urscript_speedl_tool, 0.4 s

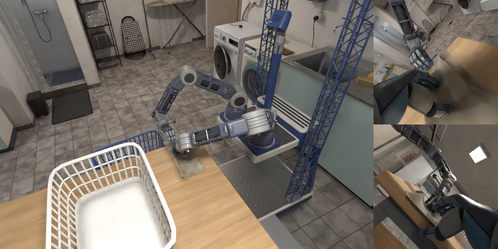R -141 937 1013, 29 71 -64, 29 -71 -65, 48, tips 13 9 105, 18 70 105, 4 70 106, -11 70 102. L -92 932 895, -1 100 1, 51 1 -86, 49, tips 13 -8 104, 18 -70 105, 4 -68 105, -10 -70 102. Camera 1825, -4 63 78, 100 6 0

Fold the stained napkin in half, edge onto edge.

speedl(in_tool([0.000, 0.000, 0.000, 0.00, 0.00, 0.00]), a=5) # right
rq_move(109) # right
set_thumb([0.001, 0.005, -0.001]) # right
set_index([0.000, -0.008, 0.001]) # right
set_middle([0.000, -0.006, 0.000]) # right
set_ring([0.000, -0.006, 0.000]) # right
speedl(in_tool([0.001, -0.004, -0.001, 0.00, 0.00, 0.00]), a=5) # left
rq_move(110) # left
set_thumb([0.001, -0.001, -0.002]) # left
set_index([0.000, 0.008, 0.000]) # left
set_middle([-0.002, 0.006, -0.002]) # left
set_ring([0.000, 0.013, 0.000]) # left
